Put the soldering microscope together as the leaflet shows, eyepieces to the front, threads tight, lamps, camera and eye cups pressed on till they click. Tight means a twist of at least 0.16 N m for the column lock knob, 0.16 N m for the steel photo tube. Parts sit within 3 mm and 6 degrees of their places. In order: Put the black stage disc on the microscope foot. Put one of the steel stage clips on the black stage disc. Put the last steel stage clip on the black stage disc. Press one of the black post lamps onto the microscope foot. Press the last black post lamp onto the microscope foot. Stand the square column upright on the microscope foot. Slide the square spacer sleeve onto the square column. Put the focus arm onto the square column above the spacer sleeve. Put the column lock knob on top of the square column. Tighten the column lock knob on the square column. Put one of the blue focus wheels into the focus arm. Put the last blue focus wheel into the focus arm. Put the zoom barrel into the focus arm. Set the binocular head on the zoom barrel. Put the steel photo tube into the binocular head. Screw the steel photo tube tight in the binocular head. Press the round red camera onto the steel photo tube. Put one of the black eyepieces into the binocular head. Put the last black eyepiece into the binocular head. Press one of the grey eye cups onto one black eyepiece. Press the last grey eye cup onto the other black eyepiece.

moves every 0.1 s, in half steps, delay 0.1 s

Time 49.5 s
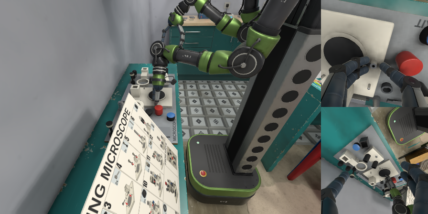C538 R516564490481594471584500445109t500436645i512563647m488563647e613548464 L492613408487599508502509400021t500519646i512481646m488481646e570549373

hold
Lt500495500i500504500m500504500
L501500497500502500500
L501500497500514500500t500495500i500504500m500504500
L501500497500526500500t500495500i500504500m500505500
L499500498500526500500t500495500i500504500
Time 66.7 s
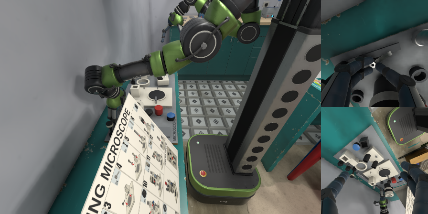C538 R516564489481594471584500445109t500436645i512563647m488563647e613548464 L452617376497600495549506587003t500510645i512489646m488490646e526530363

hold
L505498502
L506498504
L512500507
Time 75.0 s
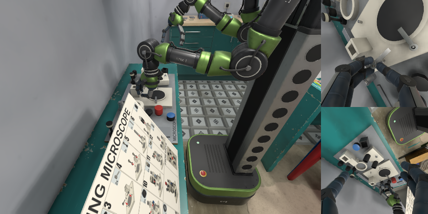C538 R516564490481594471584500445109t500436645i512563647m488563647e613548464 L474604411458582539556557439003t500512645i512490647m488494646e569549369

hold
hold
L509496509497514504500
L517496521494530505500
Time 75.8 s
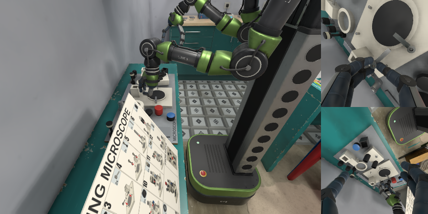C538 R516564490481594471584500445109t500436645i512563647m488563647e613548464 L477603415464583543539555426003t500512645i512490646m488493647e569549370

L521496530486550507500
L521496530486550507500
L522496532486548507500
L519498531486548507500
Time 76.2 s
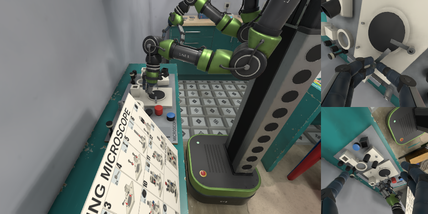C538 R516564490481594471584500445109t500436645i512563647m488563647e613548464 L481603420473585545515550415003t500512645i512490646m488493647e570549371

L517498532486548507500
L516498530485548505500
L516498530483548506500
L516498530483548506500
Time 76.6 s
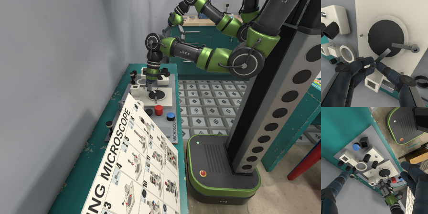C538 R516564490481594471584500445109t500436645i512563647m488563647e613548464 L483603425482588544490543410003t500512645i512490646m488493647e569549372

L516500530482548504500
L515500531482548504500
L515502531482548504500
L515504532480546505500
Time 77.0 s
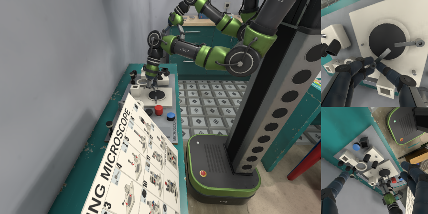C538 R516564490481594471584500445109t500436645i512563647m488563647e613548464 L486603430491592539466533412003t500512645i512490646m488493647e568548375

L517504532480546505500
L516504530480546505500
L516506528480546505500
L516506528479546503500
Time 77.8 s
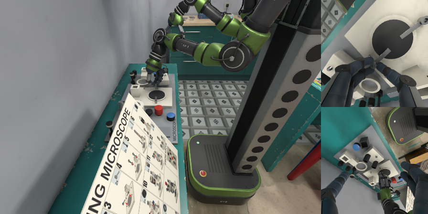C538 R516564490481594471584500445109t500436645i512563647m488563647e613548464 L491606439502598518425513435003t500512645i512490646m488493647e566547381

L513508518481538502500
L510508513483532501500
L510506511485526501500
L508506507489522501500
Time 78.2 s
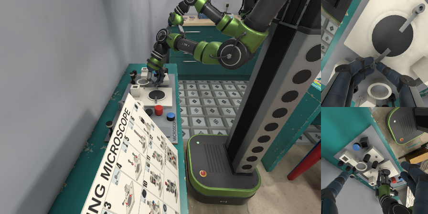C538 R516564490481594471584500445109t500436645i512563647m488563647e613548464 L492607442503600507413506451003t500512645i512490646m488493647e565546384

L507504506491516500500
L505504502496510500500
hold
L502500499
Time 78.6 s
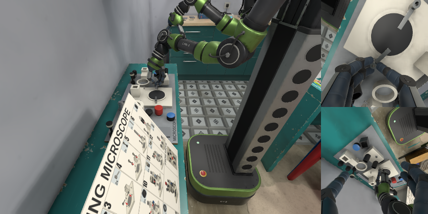C538 R516564490481594471584500445109t500436645i512563647m488563647e613548464 L493608443504600502409504458003t500512645i512490646m488493647e565546385

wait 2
L502500499498498501500
L502500499497494499500
L500502500497488499500
L499502498497484499500
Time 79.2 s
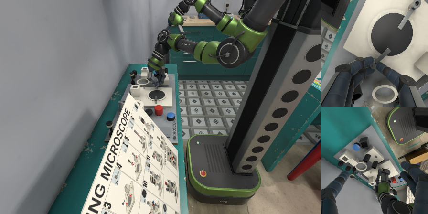C538 R516564490481594471584500445109t500436645i512563647m488563647e613548464 L493608443504600501409504458003t500512645i512490646m488493647e565546386

L499502498497482499500
L500500500497484499500
L502500499497488499500
L502500499499492498500
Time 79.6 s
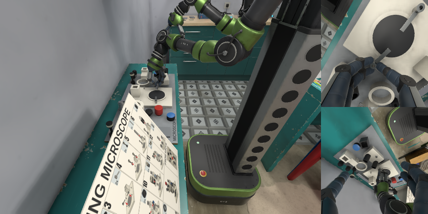C538 R516564490481594471584500445109t500436645i512563647m488563647e613548464 L493609443504600500413504450003t500512645i512490646m488493647e563545387

hold
hold
hold
hold
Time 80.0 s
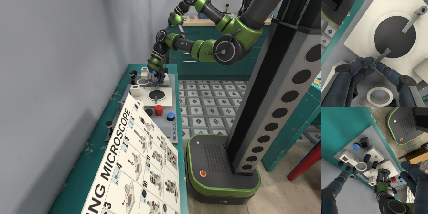C538 R516564490481594471584500445109t500436645i512563647m488563647e613548464 L493609443505600500415504447003t500512645i512490646m488493647e563544388

hold
L501498497
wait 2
L501502497498500501500
L501504497
L502506499
L504508498498500501500
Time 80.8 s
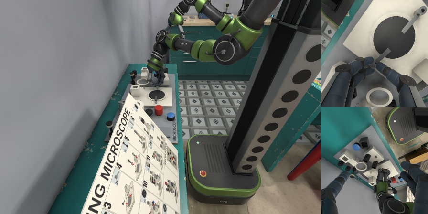C538 R516564490481594471584500445109t500436645i512563647m488563647e613548464 L493609443505600499415504447003t500512645i512490646m488493647e562544388

L504512498
L504514498
L502514499
L502514499
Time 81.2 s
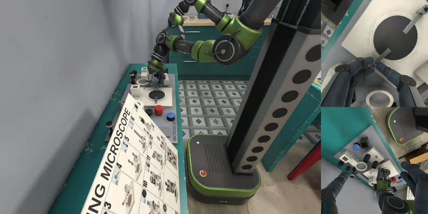C538 R516564490481594471584500445109t500436645i512563647m488563647e613548464 L493611443505600498415503447003t500512645i512490646m488493647e562544389

L502512499
L501508497
L501504497
hold
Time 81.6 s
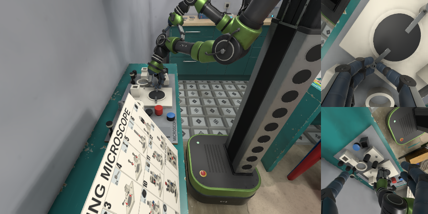C538 R516564490481594471584500445109t500436645i512563647m488563647e613548464 L493613443505600498415503447003t500512645i512490646m488493647e562544389

hold
hold
Lt500499500i500502499m500501500
Lt500501500i500501500m500501500
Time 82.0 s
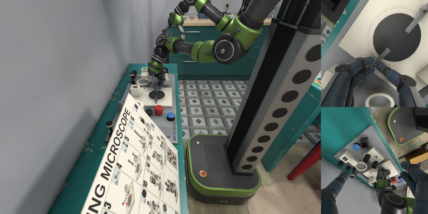C538 R516564490481594471584500445109t500436645i512563647m488563647e613548464 L493614443505600498415503447003t500512645i512490646m488493647e562544389

Lt500502500i500498500m500498500
Lt500503500i500497500m500497500
Lt500504500i500496500m500495500
Lt500507500i500493500m500488500
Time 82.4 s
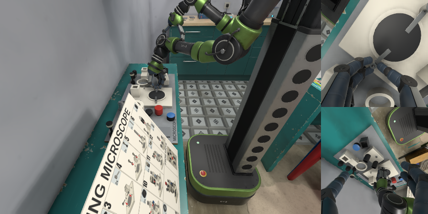C538 R516564490481594471584500445109t500436645i512563647m488563647e613548464 L493614443505600498415503447008t500514646i512487647m488492647e562544389

Lt500504500m500488500
Li500497500m500492500
Li500499500m500498500
hold
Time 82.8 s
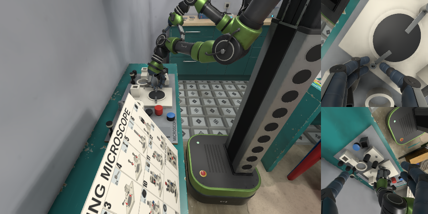C538 R516564490481594471584500445109t500436645i512563647m488563647e613548464 L493614442505600498415503447020t500519646i512482647m488481647e562544389

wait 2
Lt500495500i500505500m500505500
L502498499500498500500
L502498499500484500500t500495500i500505500m500505500
L502498499500472500500t500494500i500505500m500505500
L500498500500474500500t500494500i500505500m500505500
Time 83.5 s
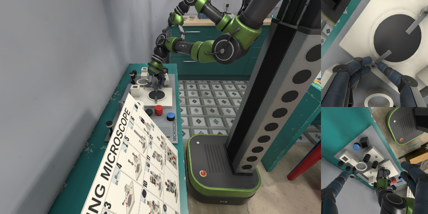C538 R516564490481594471584500445109t500436645i512563647m488563647e613548464 L493614443505600499418503444010t500514646i512487647m488486647e562544389

Lt500497500i500505500m500505500
L501498497500492500500t500501500i500501500m500506500
Lt500501499m500506500
Lt500496498i500504498m500501499
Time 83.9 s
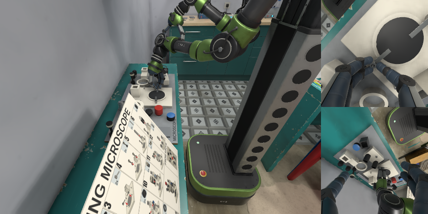C538 R516564490481594471584500445109t500436645i512563647m488563647e613548464 L493613443505600499423503436005t500512646i512488648m488492647e560543391

Lt500492497i500506497m500501498
Lt500495499i500504499m500500499
Lt500499500i500501500m500501500
Lt500503500i500499500m500500501
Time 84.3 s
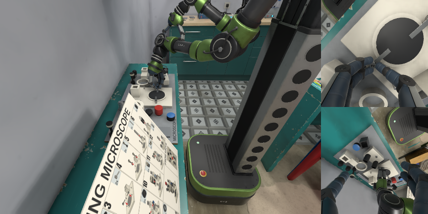C538 R516564490481594471584500445109t500436645i512563647m488563647e613548464 L493613443505600499424503436003t500511645i512489647m488492646e560543391

Lt500504500i500498500m500499501
Lt500505500i500496500m500497500
L502500499t500505500i500495500m500496500
Lt500506500i500494500m500489500
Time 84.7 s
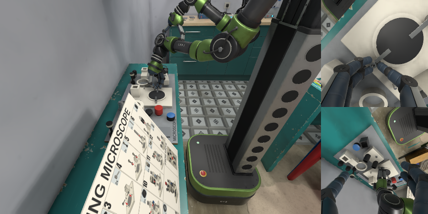C538 R516564490481594471584500445109t500436645i512563647m488563647e613548464 L493613443505600499424503436010t500515646i512486647m488490647e560543391

Lt500504500m500491500
Li500498499m500494499
hold
Lt500502500
hold
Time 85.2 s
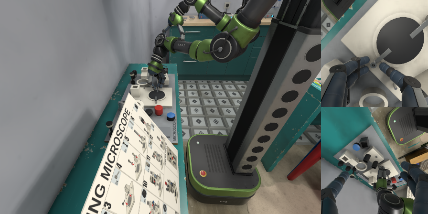C538 R516564490481594471584500445109t500436645i512563647m488563647e613548464 L493614443505600499423503436021t500519645i512481646m488481646e560543391

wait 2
R491504495502500499500t500509500i500492500m500492500 L501490497t500512500i500491500m500491500
R475510490504498498500t500513500i500488500m500488500 L503480496501500502500t500523500i500483500m500483500
R447522481507494497500t500512500i500488500m500488500 L507464488504500505500t500534498i500476500m500476500
R419532474511492495500t500512500i500488500m500488500 L514448478511498508500t500527499i500473500m500474500
R395540466513490494500t500512500i500488500m500488500 L529442453515498513500t500523500i500472500m500472500
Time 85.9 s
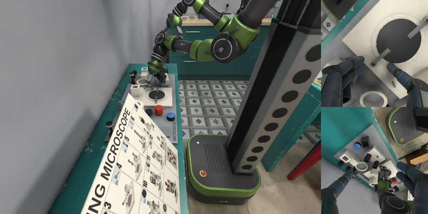C538 R513566489482595473584500446088t500448645i512552647m488552647e611548466 L493611442504600500423503436056t500540645i512467647m488466647e561543390

R380544457514490493500t500512500i500488500m500488500 L543442427520496519500t500514501i500479500m500479500
R372548455516490492500t500512500i500488500m500488500 L557448402521496521500
R369548454518490491500t500512500i500488500m500488500 L567452384524496522500
R369550452518490491500t500511500i500488500m500488500 L570452378523496520500
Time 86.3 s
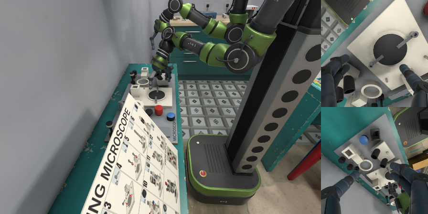C538 R495573484488597479587500451060t500462645i512538647m488538647e596550473 L498603434496599509424503435107t500563645i512439647m488439647e573549376

R370552451518492491500t500509498i500493499m500493499 L572454377521496521500
R375554451519492493500t500502500i500497500m500497500 L573454379520494519500
R384552451519492493500t500507499i500494499m500494499 L572454381518494520500
R399550455517492494500t500516495i500486497m500486497 L574452385518494518500
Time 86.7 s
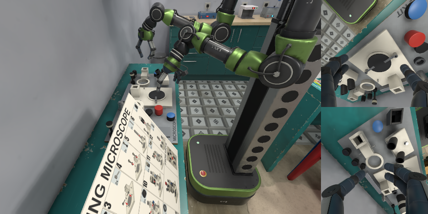C538 R474582476494599488590500455039t500473645i512528646m488528646e576549474 L508595415484597521425502433109t500564645i512438647m488438647e593550356

R414544459515494495500t500503500i500497500m500497500 L575450389518494518500
R432540468513496496500t500494502i500504501m500504501 L576452395517494516500
R447534477512496497500 L574456405515494517500
R462526485 L565460418511494515500
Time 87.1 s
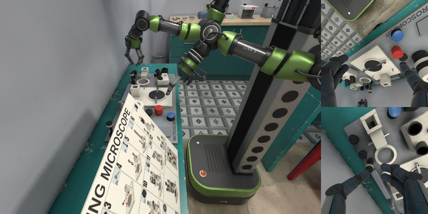C538 R459590470499600497591500459027t500478644i512523646m488523646e561545471 L519588397474592529427502431109t500564645i512438647m488438647e615543340

R476518491 L557464429509494514500
R488510497502498499500t500499500 L546470443507494510500
L538478455506494508500
R498500501 L529484468
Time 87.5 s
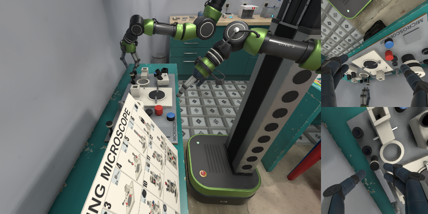C538 R454593468500600500592500460037t500473646i512527646m488527646e556543470 L529582385467588534430501429109t500564645i512438647m488438647e633532334

L520490477502496504500
L514494487
hold
L504498498
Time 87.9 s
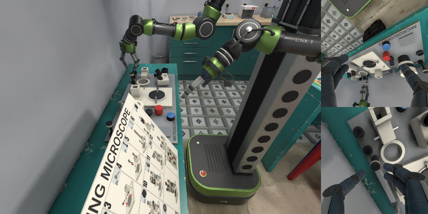C538 R453593468500600500592500461037t500472646i512527646m488527646e555543470 L532580381464587534431500427109t500564645i512438647m488438647e640526334

hold
hold
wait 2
L504500503
hold
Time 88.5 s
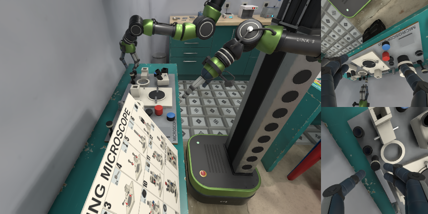C538 R453593468500600500592500461037t500472646i512527646m488527646e555543470 L532580380464587534431500427109t500564645i512438647m488438647e641526333

hold
hold
hold
R502508499
R502520499
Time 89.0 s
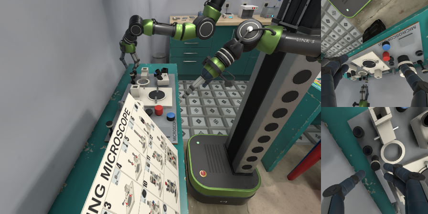C538 R453593468500600500592500461037t500472646i512527646m488527646e555543470 L532580380464587534431500427109t500564645i512438647m488438647e640526333

R501534497
R501542497
R502542499501500502500
R502536499
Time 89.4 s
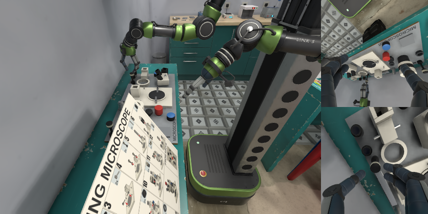C538 R453598468501600500592500461037t500472646i512527646m488527646e555543470 L532580380464587534431500427109t500564645i512438647m488438647e640526333

R502528499
R502518499
R502510499
hold
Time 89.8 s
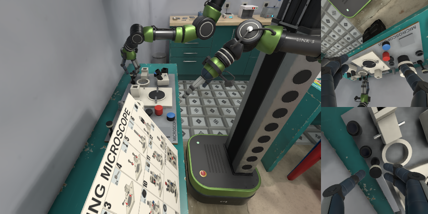C538 R453603468500600501592500460037t500472646i512527646m488527646e555543469 L532580380464587534431500427109t500564645i512438647m488438647e640526333

hold
R503500501
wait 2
Rt500508500i500492500m500492500
Rt500512500i500488500m500488500
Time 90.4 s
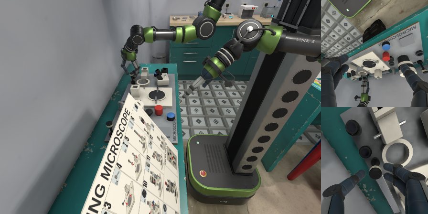C538 R453604467500600501592501461037t500472646i512527646m488527646e555543469 L532580380464587534431500427109t500564645i512438647m488438647e640526333

Rt500512500i500488500m500488500
Rt500506500i500495500m500495500
Rt500506497i500496498m500497498
Rt500514493i500489495m500491496
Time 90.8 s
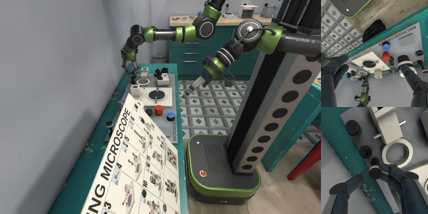C538 R453604467500600501592501461019t500482646i512518647m488517647e555543469 L532580380464587534431500427109t500564645i512438647m488438647e640526333

Rt500515492i500487494m500489495
Rt500515494i500486495m500488496
R503492501
R503484501t500514495
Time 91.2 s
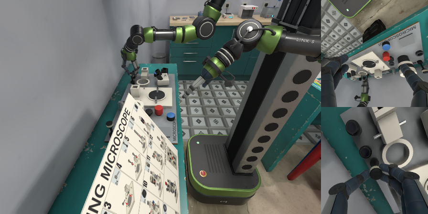C538 R453604467500600501592501461016t500484644i512518646m488517646e555543469 L532580380464587534431500427109t500564645i512438647m488438647e640526333

R505468496
R508450489499500503500
R524442471499498503500
R545446445501494502500
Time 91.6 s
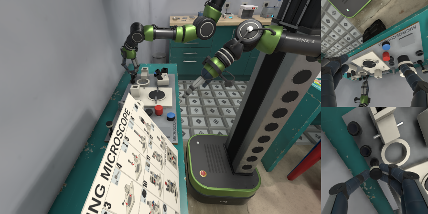C538 R454600467499600501592501460016t500484644i512518646m488516646e556543469 L532580380464587534431500427109t500564645i512438647m488438647e640526333

R562456426500492500500
R571468417502492499500t500515494i500485495m500487495
R569478423499492498500t500517493i500483494m500486495
R564486430499494498500t500519492i500482493m500484494
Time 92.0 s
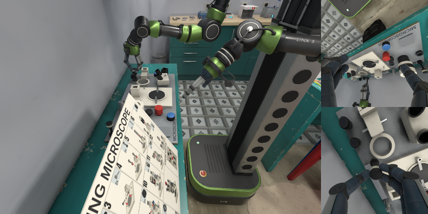C538 R461593457498600501593502464016t500484644i512518646m488516646e563546467 L532580380464587534431500427109t500564645i512438647m488438647e640526333

R554494441499494498500t500520490i500481492m500483493
R546500452t500518492i500483493m500485494
R535504466499496498500t500514495i500486495m500489496
R526506476
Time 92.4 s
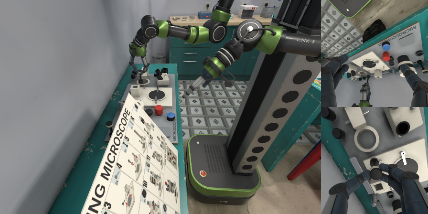C538 R470591447499600501594501467015t500484644i512517646m488516646e569547466 L532580380464587534431500427109t500564645i512438647m488438647e640526333

R516506488
hold
hold
R502500499
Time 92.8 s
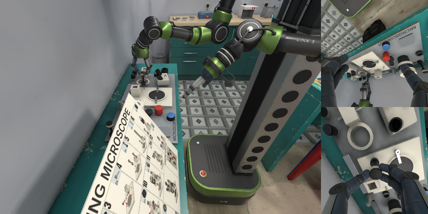C538 R473592444500600501595501468016t500484645i512517646m488516646e571548466 L532580380464587534431500427109t500564645i512438647m488438647e640526333

hold
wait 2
R500504500499500498500
R498510501498498496500
R499514503497498495500
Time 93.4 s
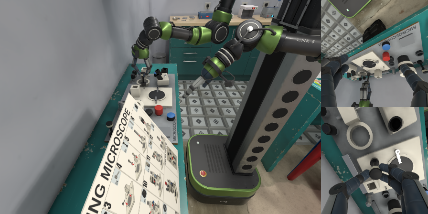C538 R473593443500600500595500468016t500484645i512517646m488516646e571548466 L532580380464587534431500427109t500564645i512438647m488438647e640526333

R499516503
R499518503500500496500
R501518502
R501518502
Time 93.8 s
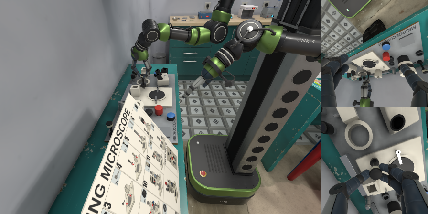C538 R473595444503600500595497469016t500484645i512517646m488516646e570547466 L532580380464587534431500427109t500564645i512438647m488438647e640526333

R502518504
R502522504t500516493i500484494m500487495
R504526505t500518492i500483493m500485494
R504528505t500520491i500481493m500484494
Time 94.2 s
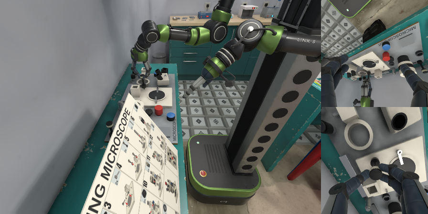C538 R473597444503600500595497468015t500484644i512517646m488516646e569547466 L533580380464587534431500427109t500564645i512438647m488438647e640526333

R504528505t500521490i500483494
R505528506
R505528506
hold
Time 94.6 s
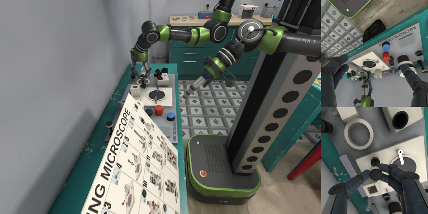C538 R472597443502600500595498468015t500484644i512517645m488516645e569547466 L533580380464587534431500427109t500564645i512438647m488438647e640526333

hold
R505520506
R505510506
R504500505
R504492505
R504488503
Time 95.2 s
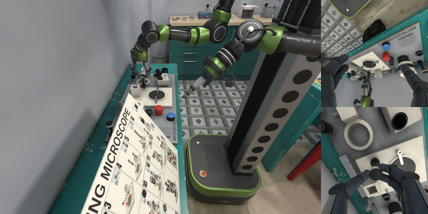C538 R473597444503600500595497468015t500484644i512517646m488516646e569547466 L533580380464587534431500427109t500564645i512438647m488438647e640526333

R501486502
Rt500515494i500486495m500487495
Rt500514495i500487495m500488496
hold
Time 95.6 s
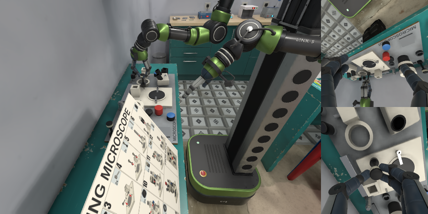C538 R473595444503600500595497468015t500485644i512518646m488516646e569547466 L532580381464587534431500427109t500564645i512438647m488438647e640526333

hold
hold
R504500503497500499500
R506504504495500498500
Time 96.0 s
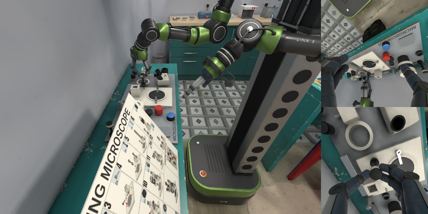C538 R473595444503600500595497468016t500484644i512518646m488516646e569547466 L532580380464587534431500427109t500564645i512438647m488438647e640526333

R506510504
R504514505
R504516503
R503518501
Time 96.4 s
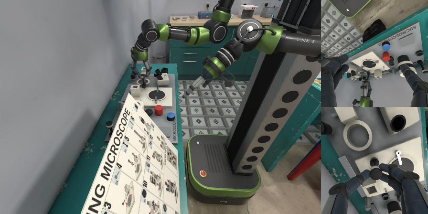C538 R473596444504600498595495468016t500484644i512518646m488516646e569547466 L532580380464587534431500427109t500564645i512438647m488438647e640526333

R503518501
R504518500
R504514500
R503510501
